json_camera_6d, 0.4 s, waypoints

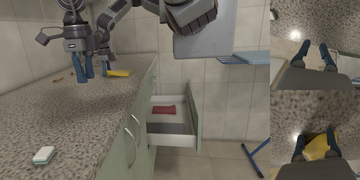R -146 -95 915, 9 94 33, 16 -34 93, 60. L -126 -38 446, 9 94 33, 21 -34 92, 25. Base. Camera 1115, -9 -94 -33
{"right": {"position": [-0.146, -0.095, 0.915], "rotation": [-0.983, 0.025, 0.180, 0.161, -0.342, 0.926], "gripper": 0.060}, "left": {"position": [-0.126, -0.038, 0.446], "rotation": [-0.974, 0.010, 0.225, 0.209, -0.338, 0.918], "gripper": 0.025}, "base": [0.000, 0.000, 0.000]}

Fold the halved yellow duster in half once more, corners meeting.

{"right": {"position": [-0.083, -0.096, 0.903], "rotation": [-0.978, 0.019, 0.206, 0.187, -0.337, 0.923], "gripper": 0.060}, "left": {"position": [-0.126, -0.038, 0.446], "rotation": [-0.974, 0.010, 0.226, 0.209, -0.338, 0.918], "gripper": 0.025}, "base": [0.000, 0.000, 0.000]}
